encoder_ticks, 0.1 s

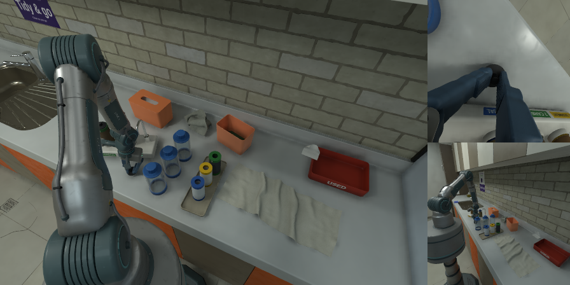R joints -44 53 116 49 14 -34, 344 361 28, -9 16 -98, -49 85 19, 14. Torso joints 391. Base. Camera 49 -263 901, 56 33 -76, 53 -85 1
1552,2646,3362,2609,2207,1658,14,391,0,0,2048

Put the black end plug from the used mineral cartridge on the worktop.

1552,2646,3363,2607,2207,1659,26,391,0,0,2048
